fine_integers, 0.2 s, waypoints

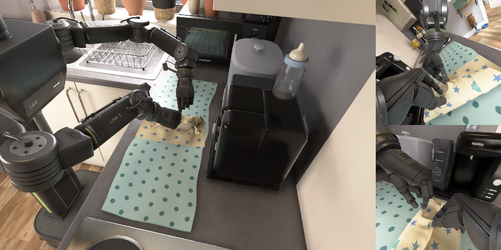R 551 76 60, -2 55 -84, 100 2 -1, 0, tips 11 34 106, 14 44 106, 5 37 54, -8 34 48, -18 34 44. L 562 126 75, 1 -14 -99, -21 97 -14, 1, tips 13 -29 105, 13 -50 106, 5 -37 62, -8 -34 56, -18 -33 50. Camera 709 -511 615, -13 71 -69, 98 21 3
55147,7597,5989,-18742,-19010,-5439,0,1128,3421,10579,1376,4409,10576,546,3677,5398,-800,3373,4833,-1777,3400,4370,56226,12644,7459,3320,-31081,2196,120,1266,-2949,10496,1308,-4975,10578,524,-3683,6234,-838,-3373,5553,-1805,-3285,5001

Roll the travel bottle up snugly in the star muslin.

55255,7314,5855,-18740,-19001,-5435,0,1424,5801,9666,1865,2161,9471,545,3746,5307,-879,3447,4734,-1755,3406,4354,56186,12482,6778,3326,-31084,2196,135,1278,-2944,10495,1290,-5006,10581,528,-3679,6314,-823,-3382,5617,-1772,-3354,5016
